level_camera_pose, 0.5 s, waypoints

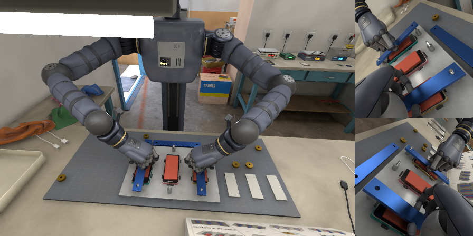R -109 491 377, 1 100 0, 100 -1 -6, 13, tips 17 27 106, 18 65 107, 6 45 63, -10 43 56, -22 42 51. L 90 497 368, 0 100 0, 100 0 -5, 13, tips 18 -27 107, 18 -66 108, 7 -45 63, -10 -43 56, -22 -42 51. Base. Camera 533, 1 60 80, 100 -2 0
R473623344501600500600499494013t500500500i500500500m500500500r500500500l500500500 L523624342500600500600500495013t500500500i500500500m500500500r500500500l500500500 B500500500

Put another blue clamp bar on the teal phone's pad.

R473621345500600500600500494021t499494501i500504500l501500500 L523622342500600500600500495021t500506500i500495500
